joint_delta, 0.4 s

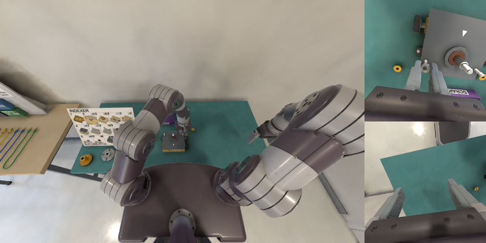R joints 45 -9 39 109 0 41 -45, 266 -393 305, 0 0 -100, 0 100 0, 94. L joints -28 45 26 86 0 23 30, 423 -7 102, 0 0 -100, -2 100 0, 21. Torso joints 870. Base. Head 0 57. Camera 12 -2 873, 54 0 -84, 0 -100 0

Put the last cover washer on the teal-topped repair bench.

R499501500499500500501500 L528592434370501605472495 B500500500
